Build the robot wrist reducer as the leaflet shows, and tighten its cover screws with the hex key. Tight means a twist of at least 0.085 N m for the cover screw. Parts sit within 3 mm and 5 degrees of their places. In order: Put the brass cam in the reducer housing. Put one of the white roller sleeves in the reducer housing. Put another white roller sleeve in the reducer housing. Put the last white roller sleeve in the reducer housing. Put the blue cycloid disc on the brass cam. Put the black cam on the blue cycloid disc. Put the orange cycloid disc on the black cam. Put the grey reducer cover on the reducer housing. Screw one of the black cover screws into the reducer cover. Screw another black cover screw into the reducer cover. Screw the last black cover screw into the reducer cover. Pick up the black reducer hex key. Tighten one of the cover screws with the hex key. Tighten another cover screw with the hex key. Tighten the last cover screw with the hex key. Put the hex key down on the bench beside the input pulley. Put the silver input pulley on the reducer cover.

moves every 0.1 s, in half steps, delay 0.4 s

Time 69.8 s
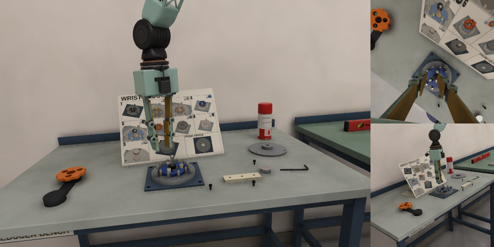C513 R473557431500600500581500558043e538385384

R372516500502496504527
R372520500
R372526500502496504500
R376528501
R386532499502496506500
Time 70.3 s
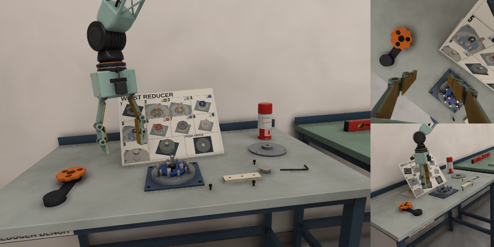C513 R440557431502600499579499561114e520399383

R400532500
R418532501502498506500
R436528502502498506500
R456520501
R474512502
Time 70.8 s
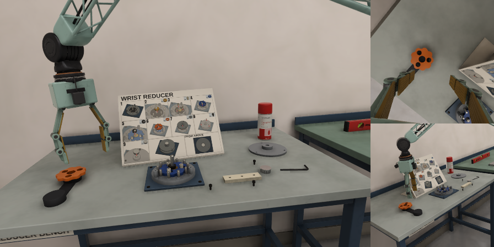C513 R408564431503600500577498564120e500422383

R488506501
hold
hold
hold
hold
